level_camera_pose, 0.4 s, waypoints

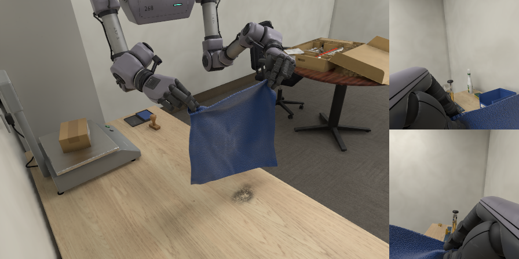R -27 303 641, 71 70 -8, 36 -46 -81, 2, tips 14 38 125, 21 52 126, 5 57 124, -12 43 56, -28 40 51. L 211 302 759, -35 72 -60, -42 45 79, 0, tips 15 -37 126, 21 -51 126, 5 -49 126, -12 -43 55, -28 -40 51. Base. Camera 649, -4 51 86, 100 7 0
R493576410571570492536454419002t500500500i500500500m500500500r500500500l500500500 L553576440465572440458545579000t500500500i500500500m500500500r500500500l500500500 B500500500

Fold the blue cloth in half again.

R494576410571570492536454419000t502515495i499489496m500498499 L553575440t502481493i499511496m500506496r500501501 B513566426
